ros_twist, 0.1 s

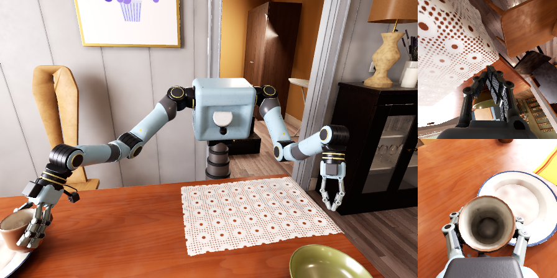R 701 -678 75, 63 -41 -66, -55 -84 0, 76. L 707 211 67, 43 -13 -89, 66 72 21, 0. Camera 1190 -276 527, -91 16 -38, 17 99 2

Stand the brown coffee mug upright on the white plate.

right_twist: {linear: {x: -0.012, y: -0.191, z: -0.025}, angular: {x: 0.00, y: 0.01, z: -0.30}}
right_gripper: {position: 0.044}
left_twist: {linear: {x: 0.000, y: 0.000, z: 0.000}, angular: {x: 0.00, y: 0.00, z: 0.00}}
left_gripper: {position: 0.000}
